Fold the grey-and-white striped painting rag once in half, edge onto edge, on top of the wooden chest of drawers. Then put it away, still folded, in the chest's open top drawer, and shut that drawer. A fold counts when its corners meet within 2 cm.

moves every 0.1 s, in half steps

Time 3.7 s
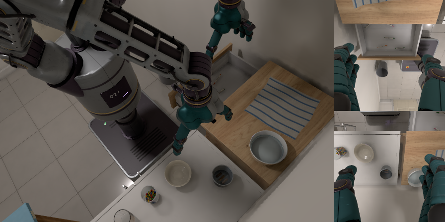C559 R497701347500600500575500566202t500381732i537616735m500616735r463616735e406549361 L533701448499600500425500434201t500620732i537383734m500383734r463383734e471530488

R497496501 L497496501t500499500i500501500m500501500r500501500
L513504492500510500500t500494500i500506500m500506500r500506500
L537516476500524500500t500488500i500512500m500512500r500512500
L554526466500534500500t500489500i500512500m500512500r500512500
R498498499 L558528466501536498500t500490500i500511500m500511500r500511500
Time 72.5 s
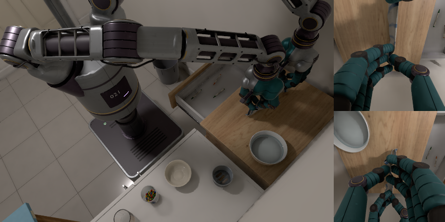C559 R565729388511599506434502575000t500487731i537504732m500514737r463499732e449606373 L600732417499600500434499575000t500512732i537500732m500485737r463500731e521583470

R534464460498500492500m500485494 L535468458e514534468
R529468459t500510496i500499500m500486495 L532472459e512534467
R520490473t500512495 L520494473
R507518490t500510495i500501500 L507518490
R492530509499500502500t500512495m500485494 L492528509
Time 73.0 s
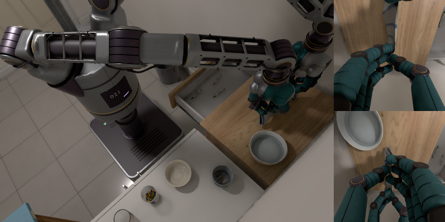C559 R571727380512599507434503575000t500487731i537502732m500515737r463499732e450613374 L606731410499600500434499575000t500512732i537500732m500485737r463500731e523590464

R480524523499500504500t500510495m500486494 L481522521
R475514527499500504500t500509496m500487495r500501500 L474514526
R475508524498500503500t500508497i500502501r500502501 L474508526
R478504519499500504500t500506498m500488496 L479504522
R482504517t500505498i500503501m500489496r500503501 L482504517
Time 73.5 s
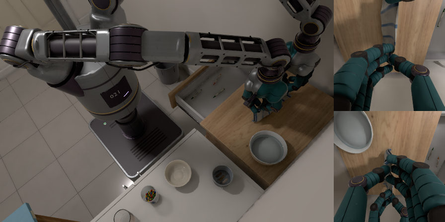C559 R566731386508599506434501575000t500487732i537504733m500515737r463500733e451613375 L601736416500600500434500575000t500512732i537500732m500485737r463500731e522586468

R489502510 L489500510
R493498503
hold
hold
hold
L497496501
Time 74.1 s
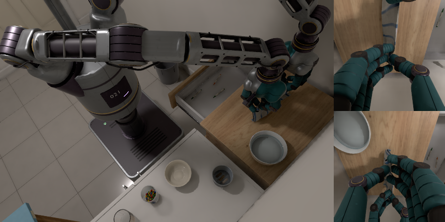C559 R565732387508599507434500575000t500487732i537506733m500515737r463502733e451612375 L600736417500600500434500575000t500512732i537500732m500485737r463500731e522586469

R496496499
hold
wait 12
R492484504 L493490503
R488472511 L489486510
R480474520t500506497i500499500 L481486518
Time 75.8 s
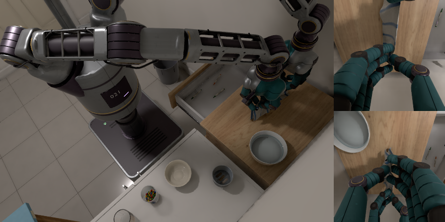C559 R564729389508599506434500575000t500487732i537506733m500515737r463502733e450609375 L599735418500600500434500575000t500512732i537500732m500485737r463500731e521584470

R474486526t500505498 L474490526
R471498529t500506497 L471494529
R474502528 L474498528
R474506526t500505498 L475502527
R476508522t500506498 L477504523
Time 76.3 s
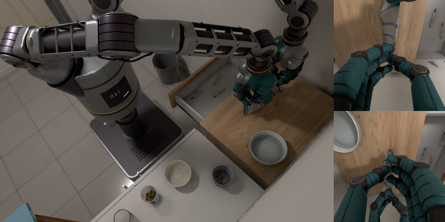C559 R558730396508599506434501575000t500487732i537505733m500515737r463502733e448601374 L592736426500600500434500575000t500512732i537500732m500485737r463500731e519578475

R480510520t500507497m500488496r500499500 L480502520
R483508515t500505498i500501500m500489496r500500501 L486500515
R490502508 L489498510
hold
L497496501
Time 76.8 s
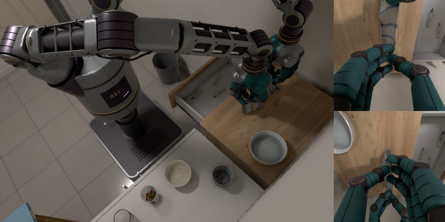C559 R556733399508599506434501575000t500487732i537506733m500514737r463502734e447600374 L590736428500600500434500575000t500512732i537500732m500485737r463500731e518577477

Rr500500499
R494496501
hold
hold
hold
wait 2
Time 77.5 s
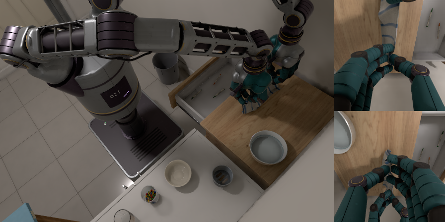C559 R555732399508599507434500575000t500487732i537506733m500514737r463501733e447600374 L590736428500600500434500575000t500512732i537500732m500485737r463500731e518577477

R488494511 L488494511
R479494522 L479494522
R470492531 L470494531
R465492535t500506497i500499500 L467492536
R462494540 L462492540e490486529
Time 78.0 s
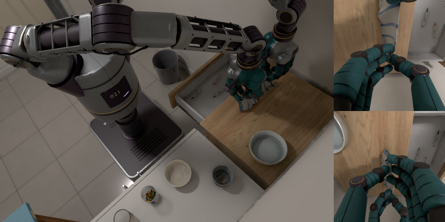C559 R550732405508599506434501575000t500487732i537506733m500514737r463501733e445594374 L585736434500600500434500575000t500512732i537500732m500485737r463500731e515572480

R460494543t500508497m500488495r500499500 L459494545
R454494549t500509496i500498499m500487495 L455494550
R453492550t500510496r500498499 L454494551
R453494550t500511495i500498499m500486495r500498499 L454496549
R456496545t500513494i500498499m500485494r500498499 L458498546
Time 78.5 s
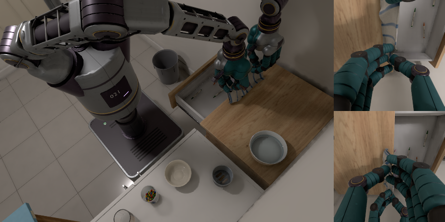C559 R540731416509599506434501575000t500487731i537504732m500514737r463500732e442584378 L575736446501600500434501575000t500512732i537500732m500485737r463500731e510564488

R461498541 L464498541
R467496536 L467496536
R470496531 L471496533
R474496526 L475496527
R480496520t500509497i500501501m500487496r500501501 L478498519
